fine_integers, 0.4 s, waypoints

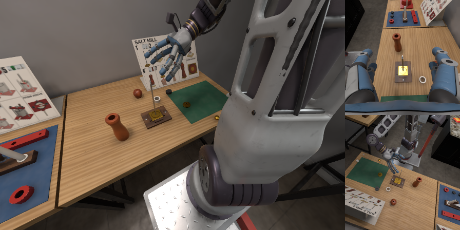R 695 2 278, 1 82 -57, 100 -1 0, 126, tips 18 -73 146, 18 72 147, -18 72 147, -18 -72 147. Camera 299 153 483, 57 -31 -76, -48 -88 0
69548,187,27789,-16475,-16341,-8611,12610,1842,-7292,14648,1842,7230,14660,-1842,7229,14659,-1842,-7188,14659

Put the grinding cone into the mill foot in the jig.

68831,-5183,27347,-16846,-15760,-8994,12068,1842,-6757,14688,1842,6748,14715,-1842,6747,14714,-1842,-6719,14713
